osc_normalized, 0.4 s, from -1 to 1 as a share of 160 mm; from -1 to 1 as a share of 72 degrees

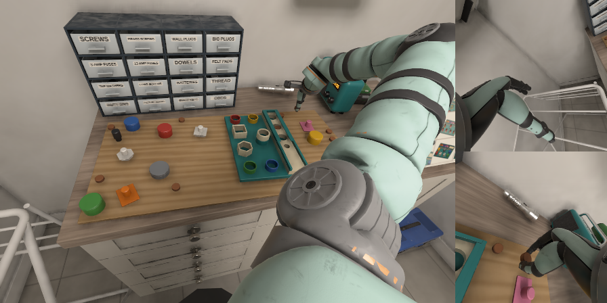R 277 -776 70, 0 -1 -100, 36 -93 1, 9, tips 13 24 104, 13 54 105, 5 37 55. L 480 202 369, 0 0 -100, -100 0 0, 81, tips 13 10 103, 18 -89 104, 3 -90 105. Base. Head -52 42. Camera 93 -67 491, 39 -58 -71, -78 -62 7

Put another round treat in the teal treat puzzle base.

[0.236, 0.384, 0.079, 0.000, 0.000, 0.042, 1.00, 0.000, 0.000, 0.000, 0.000, 0.000, 0.000, 0.000, 0.003, -0.006, 0.000, 0.000, 0.000, 0.000, 0.000, 0.000, -1.00, 0.000, 0.000, 0.000, 0.000, 0.000, 0.000, 0.000, 0.000, 0.000, 0.000, 0.000, 0.000, 0.000, 0.000]
